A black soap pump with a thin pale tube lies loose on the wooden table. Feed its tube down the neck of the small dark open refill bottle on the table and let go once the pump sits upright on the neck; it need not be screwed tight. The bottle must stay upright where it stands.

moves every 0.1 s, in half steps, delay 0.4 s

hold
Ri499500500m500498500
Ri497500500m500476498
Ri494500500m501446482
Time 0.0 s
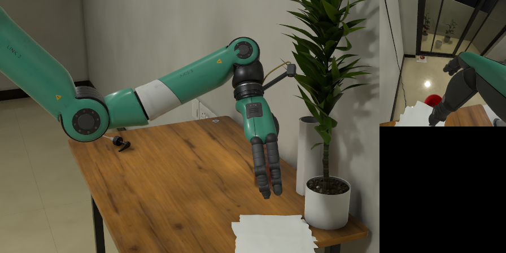C521 R542650561523597497486500401119t521487652i530630654m506630655

Ri493500499m502432454
Rm502449448
Rm502477461
hold
Rm501498492
Ri499499500m500500494
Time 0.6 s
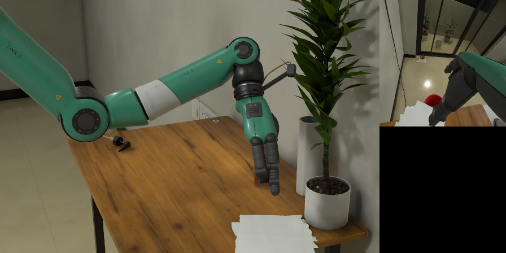C521 R542650561523597497486500401087t521486652i523626654m507560614

R493500512502496499500t500506501i499494500
R485502527502488499500t500511501i499489500
R475504541503482498500t500513501i500491499
R470504552506478498500t500513500
R465504562508474497500t500512500i500495499
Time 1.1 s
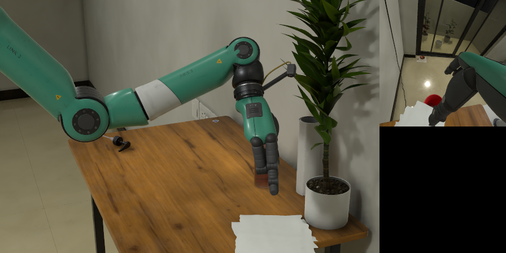C521 R541650562523597498487501401080t521487652i521621655m508554593

R460506573508468497500t500513500i500490500
R454508579508466497500t500513500i500487500
R453508580509466496500t500511500i500489500
R454508582509464496500t500508500i501493500m500500499
R454508582509464496500t500499500i500498500m500499500
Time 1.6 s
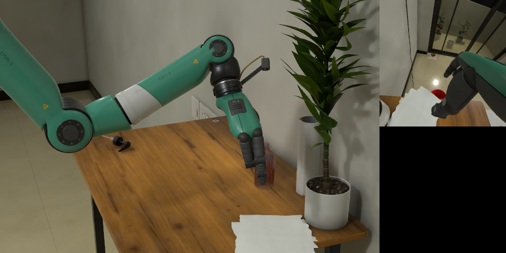C521 R532651578525597508510506401053t522507653i521608655m508555593

R454510582509464496500t500498500i500499500
R455510581509464496500t500510499i501488499m500500498
R455508581509466496500t500502500i499500500m500501500
R454508582511466498500t500507500i500495500m500500499
R454510582511464498500t500497500i499507500m500500502
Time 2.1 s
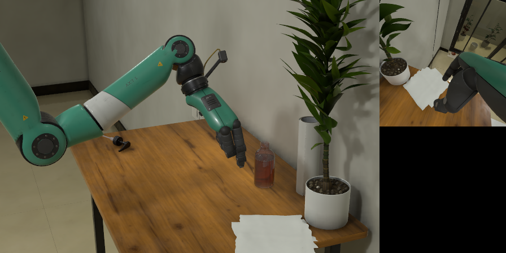C521 R519654602523594524543512411039t522516653i522597655m508554593

R455512581509464496500m500500501
R455512581509464496500t500497500
R457510582511464498500
R457510582511464498500
R455512581509464496500
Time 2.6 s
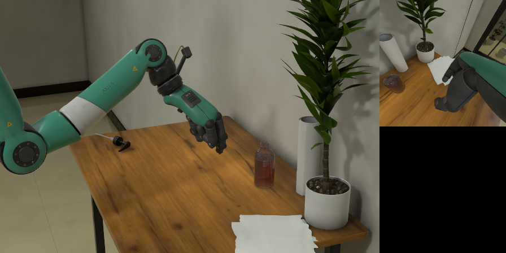C521 R506656625516591537571516431034t522521653i521596654m508554593

R455512581509464496500
R457512582511464498500
R457514582511464498500
R457514582511466495500
R457514582511466495500
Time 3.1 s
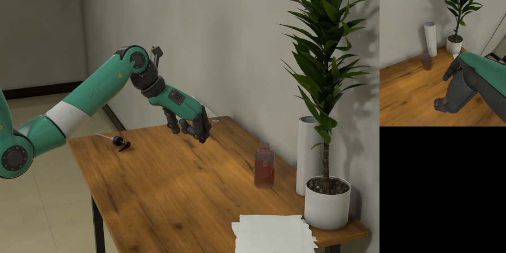C521 R493659649504588548590517461036t522519653i521597654m508554593

R457516582511464498500
R459516583511464498500
R458518584511464498500
R457518582509464496500
R457518582509464496500
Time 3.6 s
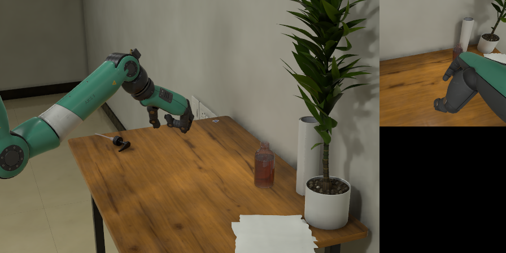C521 R480663672490584554599516494036t522519653i521597654m508554593

R458520581511466498500
R459522583511466498500
R459524583509464496500
R457526582509464496500
R459530578511466498500
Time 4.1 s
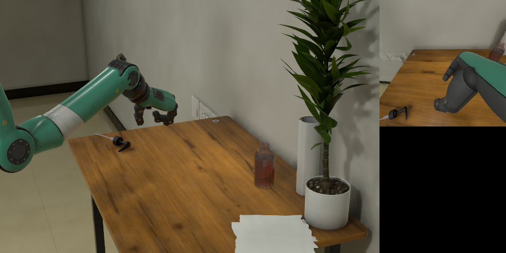C521 R467668695474580554595512529036t522519653i521597654m508554593

R459534576511468498500
R465536567509470496500
R471536553508474497500
R480534538506480498500
R488530525504484499500
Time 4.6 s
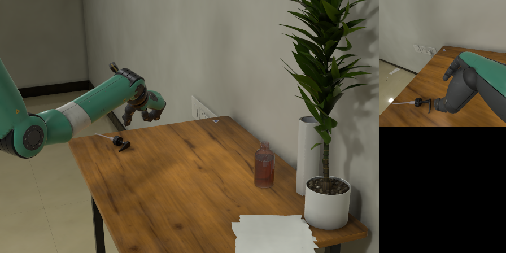C521 R455676717459577549580505560036t522519653i521597654m508554593

R495522513503490498500
hold
hold
hold
R498502501t500501500
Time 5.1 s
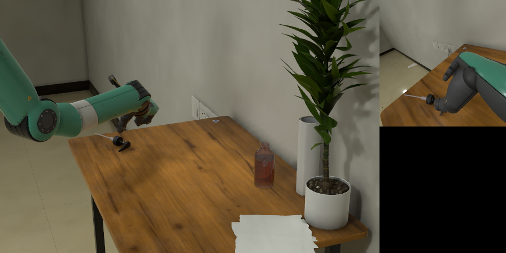C521 R449684727452576544567500574036t522519653i521597654m508554593

R491508504t500505500i500495500
R481516508
R475524512
R470530516499500503500t500503500i500497500
R470532516t501512498i502489498m500500497
R471534515t500501500i500498500m500500499
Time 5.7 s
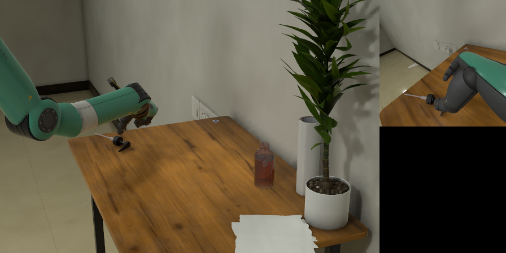C521 R447686728452576544568500574033t522521653i521595654m508554593

R477532513t500509499i501490499m500500498
R487528509t499494501i499505501m500500502
R492522506
R493516504
hold
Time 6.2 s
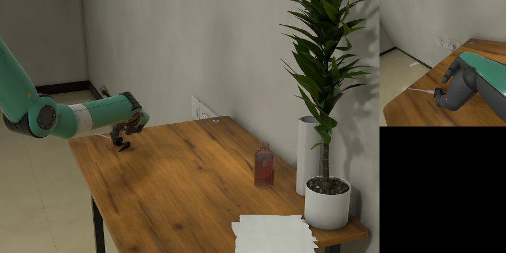C521 R439694732451575544567501574021t522529652i522588654m508554591

hold
hold
hold
Rt500506500i500496500
hold
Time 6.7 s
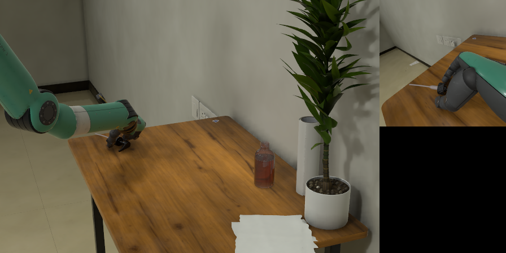C521 R438699733451575544568501574028t521525653i522591654m509554593

Rt500506500
Rt500504500i500496500
Rt500504500i500496500
hold
Rt500504500i500496500
Rt500504500i500496500
hold
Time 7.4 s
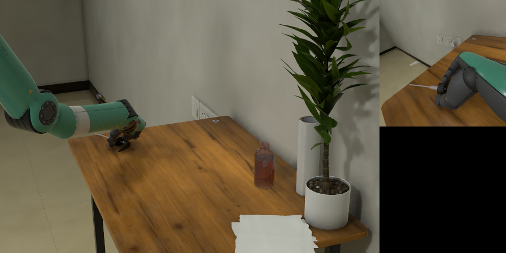C521 R438699733451575544568501574019t521532653i522587654m509554593

Rt500501500i500499500
Rt501504499i501496499m500500498
Rt501508498i501492498m500499496
R500492500
R502474499501498497500t501509498i501491498m500500496
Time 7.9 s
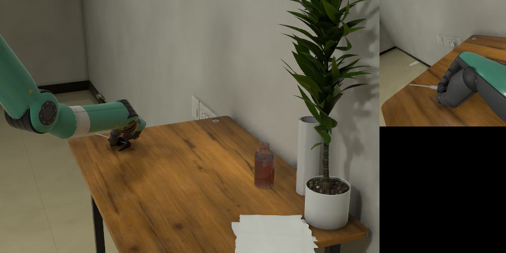C521 R438699733451575544568501574014t521535654i523583655m509554593

R507454496500496493500m500500496
R512440492498494487500m500500496
R522432485499490481500m500500496
R533422478499488477500
R545420470499488474500m500500496
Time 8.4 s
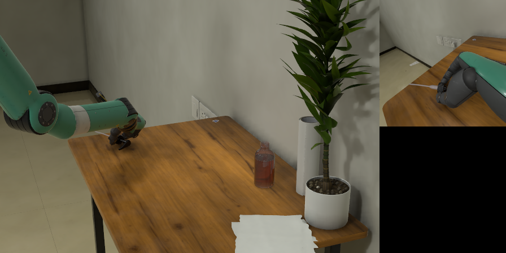C521 R438695733452576544567499574012t522536653i523582654m509554588

R556422465498486472500
R562428460495486472500m500500496
R567434457494486470500
R569440456494486470500
R572444454493488471500m500502499
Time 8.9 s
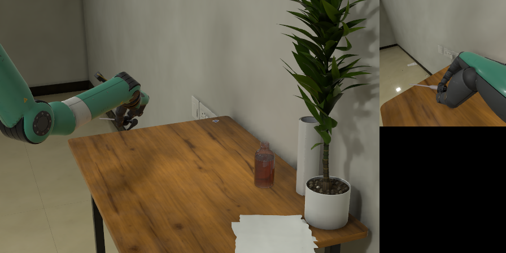C521 R447675726466585540558486580012t522536653i523582654m509554582

R574448452493488471500
R576450451491488472500
R577454450491490472500
R577458450490490471500
R577462450488490472500
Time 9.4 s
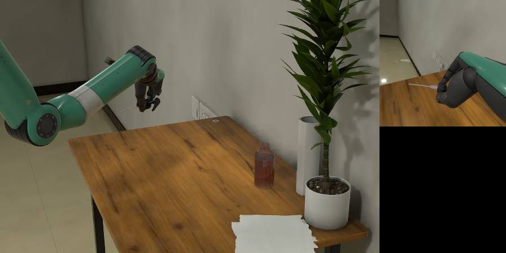C521 R467658714487594532543476587012t522536653i523582654m509555579

R580462451488490472500
R581466448487490473500
R579468449487492473500
R579470449487492473500
R581474448485492474500
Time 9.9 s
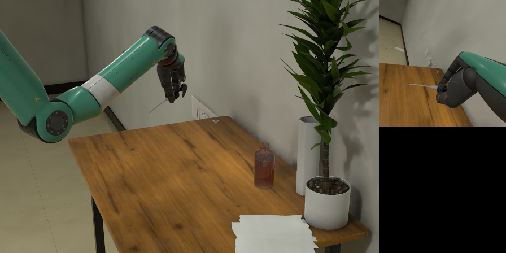C521 R489647699510597523527475593013t522536653i523582654m509556579

R582478447485492474500
R581478448485492474500
R582480447483494475500
R582484447482494476500
R581488448482494476500
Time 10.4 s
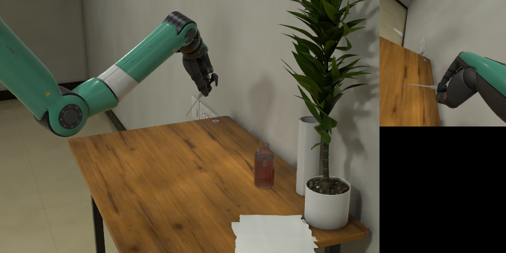C521 R513639684533594513513482598013t522536653i523582654m509556579

R579492449483494478500
R572496454484496480500
R561500461486498483500
R548504468487498487500
R538506477491498490500
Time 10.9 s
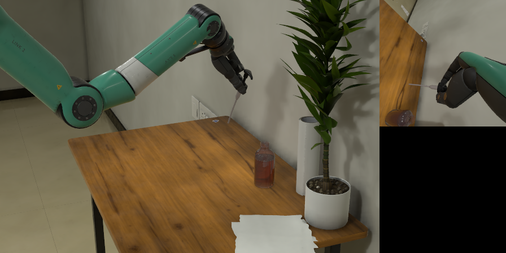C521 R537634669553585501503496600013t522536653i523582654m509556579

R523506484496498493500
hold
hold
hold
hold
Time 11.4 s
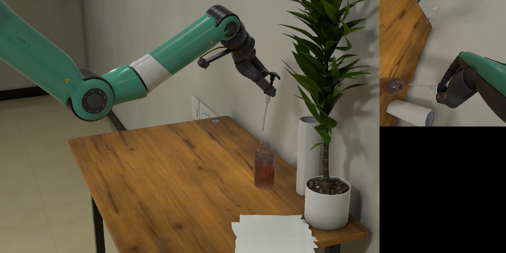C521 R551635660564577494501507600013t522536653i523582654m509556579

R497512499499500498500
R494526499
R493532497
R495530496
R495532496
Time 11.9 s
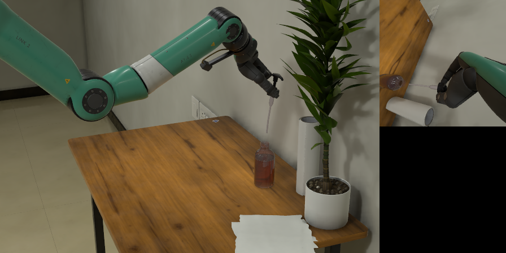C521 R552635659564576494501508600013t522536653i523582654m509556579

R496538498
R496546498501500497500
R495554496
R494558494500500500500
R493560493
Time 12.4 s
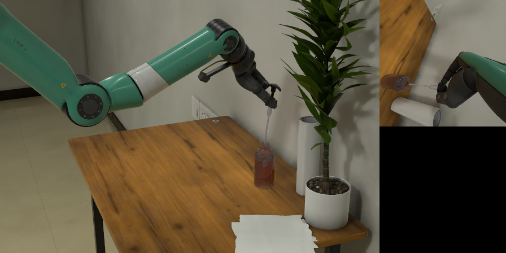C521 R550644658565576493501508600013t522536653i523582654m509556579

R492554496
R492546496
R495534496
R496524498
R497512499
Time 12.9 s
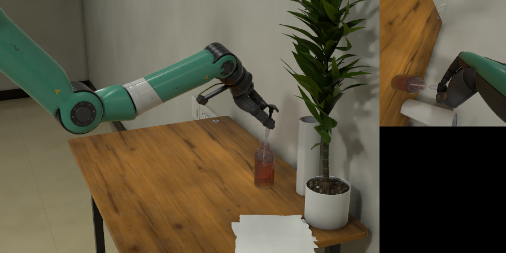C521 R549659657565576493501508600013t522536653i523582654m509556579

hold
hold
R500500500
R499502498
R498506497
